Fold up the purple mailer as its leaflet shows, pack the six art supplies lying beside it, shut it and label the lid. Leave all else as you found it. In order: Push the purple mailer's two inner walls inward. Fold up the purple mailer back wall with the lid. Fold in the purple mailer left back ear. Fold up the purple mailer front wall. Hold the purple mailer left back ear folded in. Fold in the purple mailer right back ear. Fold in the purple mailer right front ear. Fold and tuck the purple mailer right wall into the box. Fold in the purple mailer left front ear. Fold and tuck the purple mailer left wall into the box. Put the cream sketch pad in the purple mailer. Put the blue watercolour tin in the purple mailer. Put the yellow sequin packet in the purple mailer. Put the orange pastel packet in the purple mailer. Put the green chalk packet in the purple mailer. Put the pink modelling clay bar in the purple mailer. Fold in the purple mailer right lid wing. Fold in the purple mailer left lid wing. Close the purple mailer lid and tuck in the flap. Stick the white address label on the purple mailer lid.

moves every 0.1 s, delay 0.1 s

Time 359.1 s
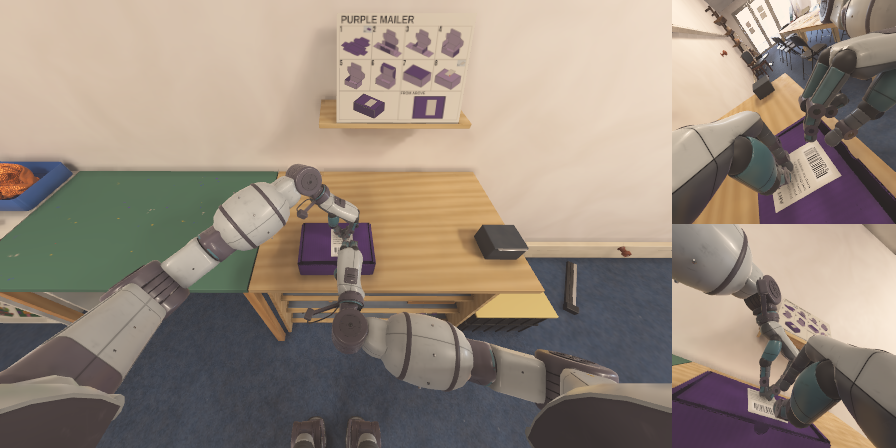C550 R509651351499562578518423561006t522539653i524577655m509555593e616634262 L508656373500600500400500499000t521449652i530437654m506438653e401617302 E500550

R508485489t499499500i499502500e511493498 L500505501t502488496i499509497m500502499
R517471479500498499500t499495500i499505500 L500500501t503478491i499516493m501505497
R533471483500494498500t500492500i499508500 L500496501t505471486i498521490m501508496
R546482494500491496500t500489500i499510500 L501492499i498520490m501507496
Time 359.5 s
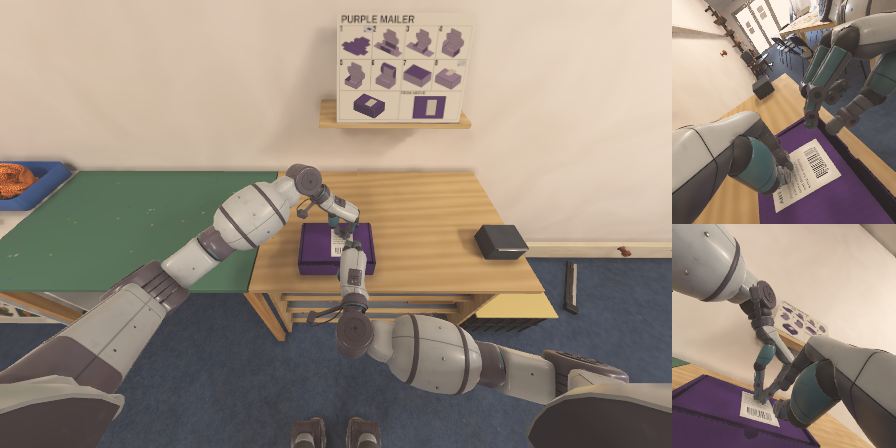C550 R512645346499562578517423562008t521538653i523578655m509555593e621631260 L508656373500600500400500499000t521448652i531437655m506439653e401617301 E500550

R555488500500490496500t500489500i499511500 L500493494500500499500t503483492i497511494m500500498
R556490500500490496500t500489500i499511499e564435485 L500498488t502505499i499493499m500491501
R556491500499490496500t500489500i499511499 L499502484t501519502i500482501m499477504
R556490500500489496500t500488500i499511500 L499502485500500499500t501521503i500485501m500480503
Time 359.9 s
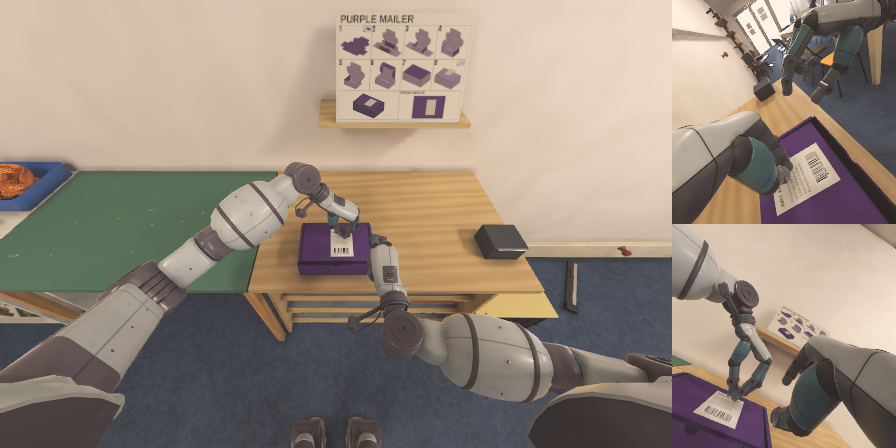C550 R531639345492563578505423563027t521525653i522591655m509555593e644611255 L507654371501600500400501499000t520447651i530435654m506437652e399617300 E500550

R557490500499489496500t500491500i499509500 L499506490t500516502i500486501m500486501
R557489500499489496500i500505500 L499510495m500496499
R555488501500490496500 L500511499t500502500
R551490502500490497500 L500511500i500499500
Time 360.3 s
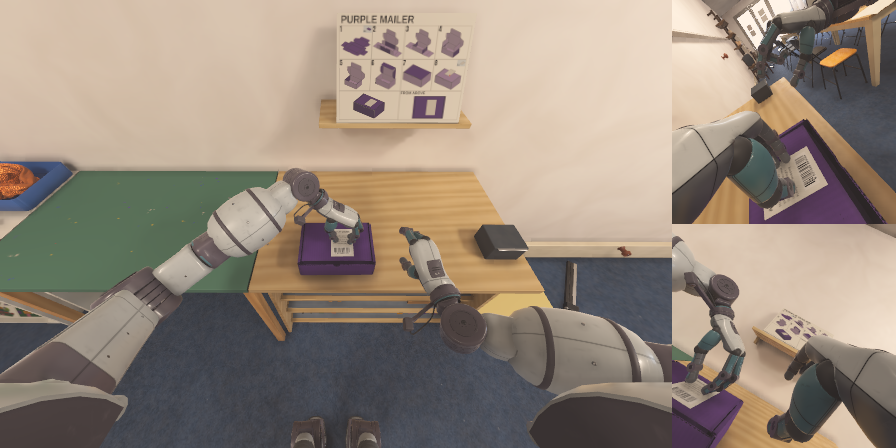C550 R556633345484564575490423563045t521513653i521603655m509555593e667574243 L507656367502600500400502499029t521466653i530417655m506417655e398618297 E500550

R533495501499494498500 L500508500
R514499501499497499500
L500503500
L500499501
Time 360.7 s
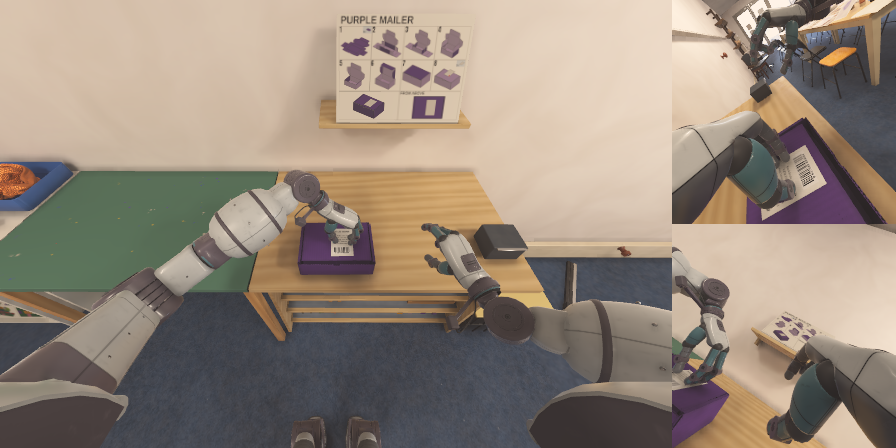C550 R567631346480565573483424562045t521513653i522603655m509555593e671563239 L507657368501600500400501499030t521467653i530417655m506417655e398618298 E500550

L500495501
L500492498t501501500
L500493485
L500498472
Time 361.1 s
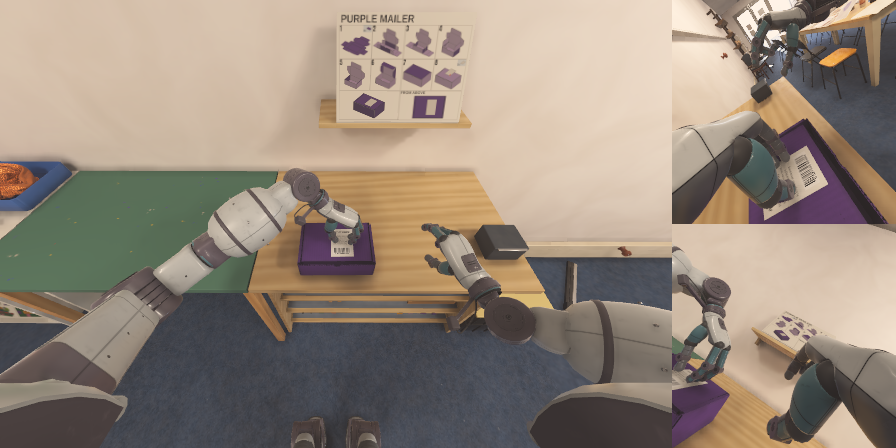C550 R567631345479565573483424562045t521513653i522603655m509555593e671563238 L508655367501600500400501499030t521467653i530417655m506417655e398618298 E500550

L499505476
L499509490
L500511500
L501511501t500499500
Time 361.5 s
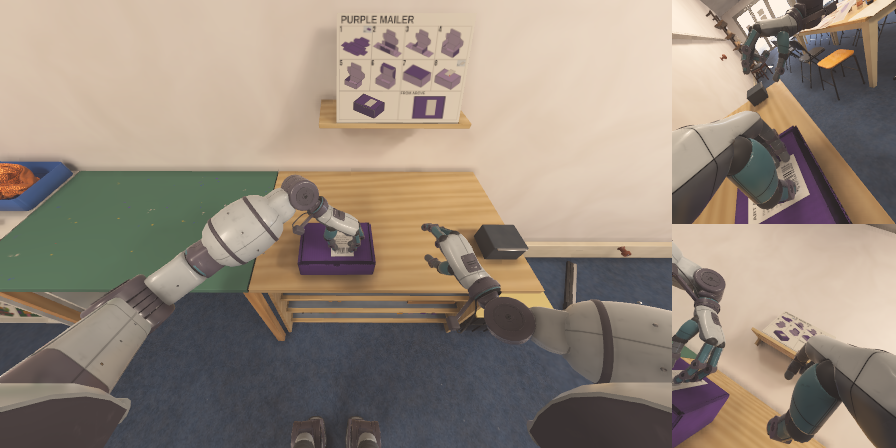C550 R567631345480565574483424562045t521513653i522603655m509555593e671563239 L507655360502600500400502499031t522468653i530417655m506417655e395620294 E500550

L501507500
Lt499499500
L500502500
L500497501t499499500
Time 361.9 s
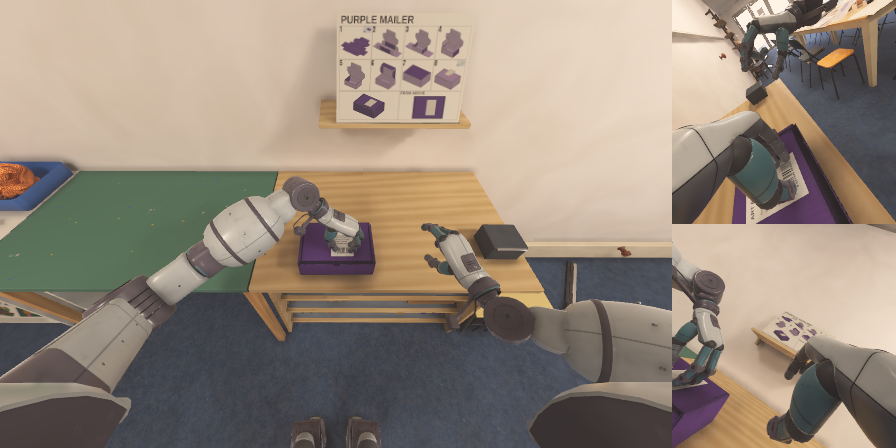C550 R567632346480565573483424562045t521513653i522603655m509555593e671563239 L508657360501600500400501499031t522468653i530417655m506417655e395620294 E500550

L500493501
L500490503
L499493518
L498497536
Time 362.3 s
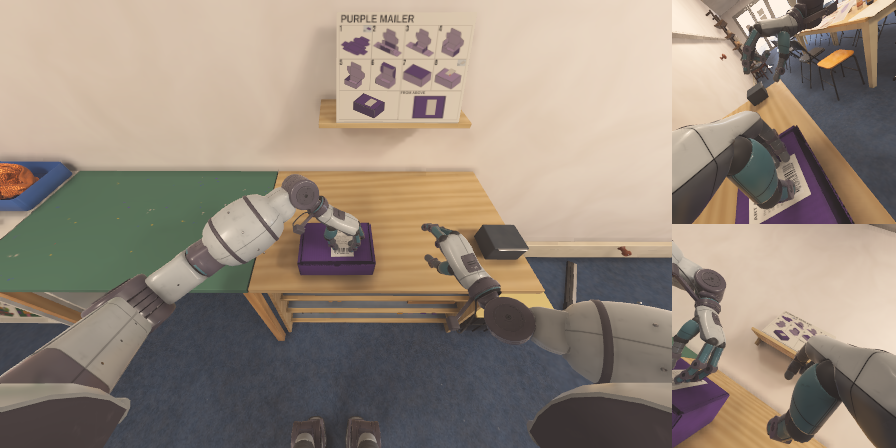C550 R567631345480565573483424562045t521513653i522603655m509555593e671563238 L507655360502600500400502499030t521467653i530417655m506417655e395619294 E500550

L499500548
L501502548
L501505531
L501508512
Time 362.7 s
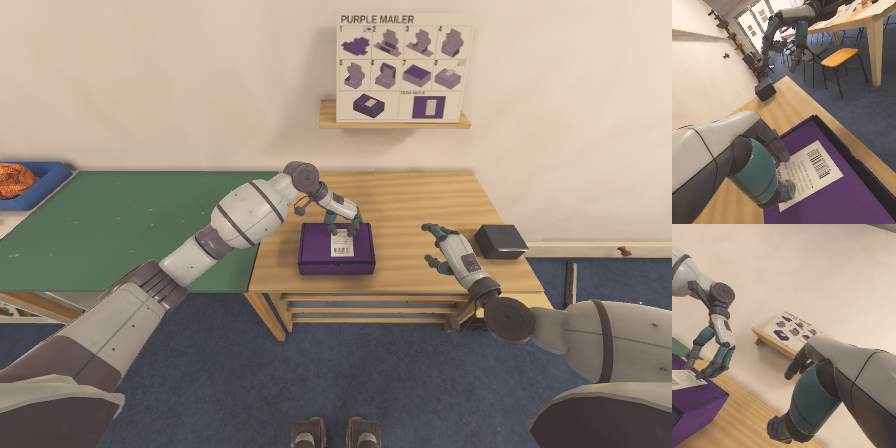C550 R567632345480565573483424562045t521513653i522603655m509555593e671563238 L507654378502600499400502500030t521467653i530417655m506417655e403615304 E500550

L500510499
L500509498
L500508499t501500500
L501507499
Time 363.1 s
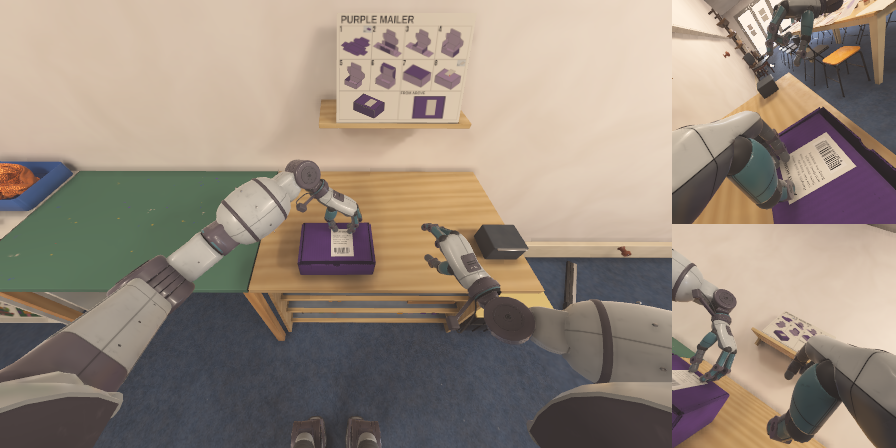C550 R567631346480565574483424562045t521513653i522603655m509555593e671563239 L507656380502600500400502499029t520467653i530417655m506417655e404616304 E500550

L501502499
L500496499t502501501
L500490499
L500485499
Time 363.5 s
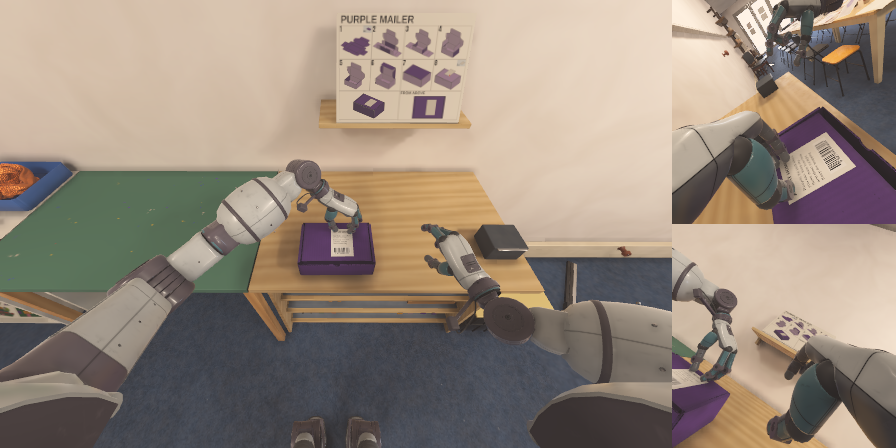C550 R567632345480565573483424563045t521513653i522603655m509555593e671563238 L507656379501600500400501500030t521467653i530417655m506417655e403616304 E500550

L500489499t499500500
Lt499500500
hold
hold
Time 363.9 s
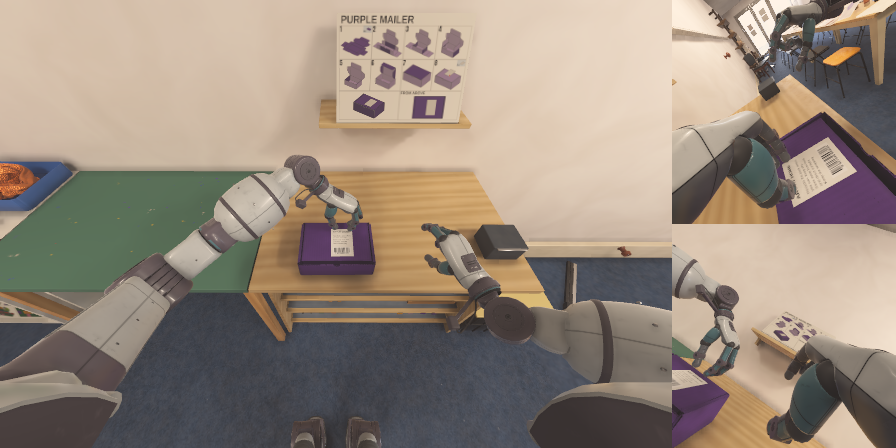C550 R567631345480565573483424562045t521513653i522603655m509555593e671563239 L507652379502600500400502499030t521468654i530417655m506417655e403615305 E500550

hold
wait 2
R499500499
R499500499
hold
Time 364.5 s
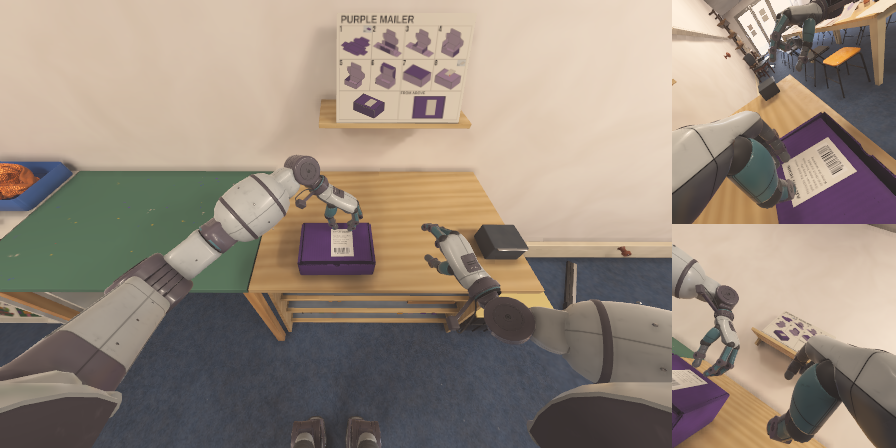C550 R567631345480565573483424562045t521513653i522603655m509555593e671563239 L507652379502600500400502499030t521468654i530417655m506417655e403615304 E500550

hold
L490482497500499499500t500503500i500497500m500497500
L478467494500498497500t500506500i500494500m500493500
L461466491501497496500t500509500i500491500m500491500
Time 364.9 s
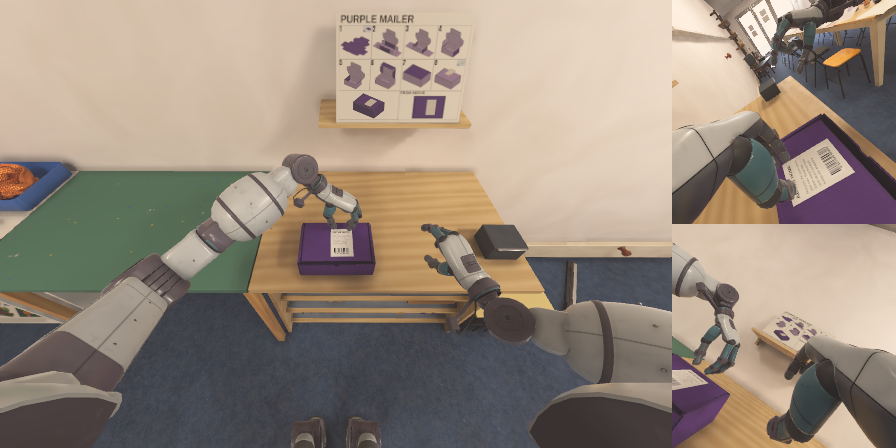C550 R566631345479565573483424562045t521513653i522603655m509555593e671563238 L505648378503600500400503499033t521469654i530415655m506415655e401614304 E500550

L451480488500496494500t500511500i500489500m500489500
L444486487500495494500t500511500i500489500m500489500
L443486487500495493500t500511500i500489500m500489500
L442486486500496494500
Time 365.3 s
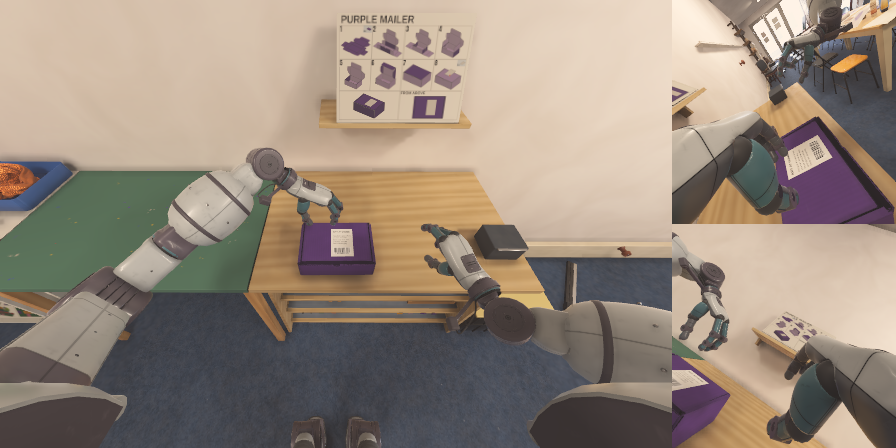C550 R567631345479565573483424562045t521513653i522603655m509555593e671563239 L484638373511599502401512492062t521483654i530401655m506400655e381611291 E500550

L442487485500496494500
L443486487500496494500
L444487488500495493500e461484462
L443488488500495493500
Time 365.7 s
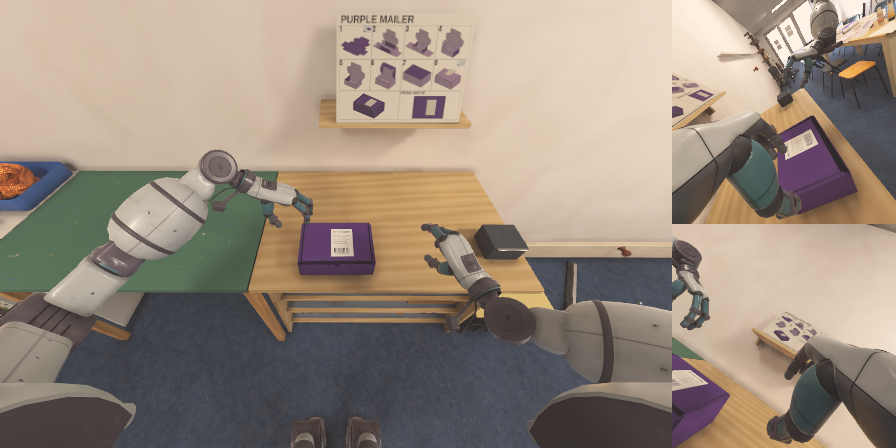C550 R567631345479565573483424562045t521513653i522603655m509555593e671563239 L464633368519598504403519487070t521487654i530397655m506397655e368608279 E500550

L446489488500496494500
L464493492
L485498497499499499500
hold
